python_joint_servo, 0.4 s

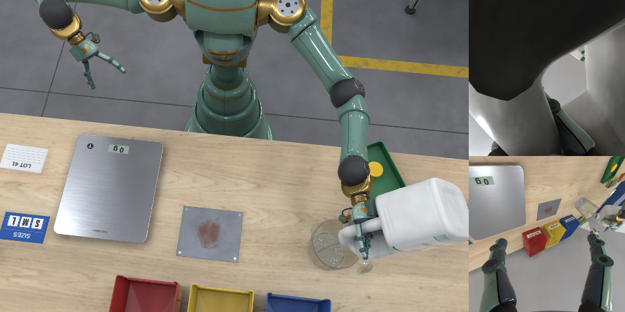R joints 72 94 -31 123 124 -75 -58, 310 -240 1201, 45 54 -70, -23 84 50, 83, tips 0 -50 96, 0 49 97. L joints 71 44 -39 65 16 -28 -25, 644 377 1192, 98 21 1, -18 88 -45, 0, tips 0 -16 94, 0 -19 104. Torso joints 403. Camera 790 113 2046, -35 -4 -94, -11 99 0
right.servo_j([1.252, 1.643, -0.544, 2.148, 2.163, -1.309, -1.019])
right.gripper.move(0.083)
right.move_thumb(0.000, -0.050, 0.096)
right.move_index(0.000, 0.049, 0.097)
left.servo_j([1.243, 0.774, -0.677, 1.131, 0.275, -0.497, -0.430])
left.gripper.move(0.000)
left.move_thumb(0.000, -0.016, 0.094)
left.move_index(0.000, -0.019, 0.104)
torso.move(0.403)

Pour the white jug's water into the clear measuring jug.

right.servo_j([1.251, 1.644, -0.544, 2.148, 2.163, -1.309, -1.019])
left.servo_j([1.261, 0.772, -0.723, 1.140, 0.273, -0.497, -0.487])
left.move_thumb(0.000, -0.041, 0.068)
left.move_index(0.000, 0.023, 0.086)
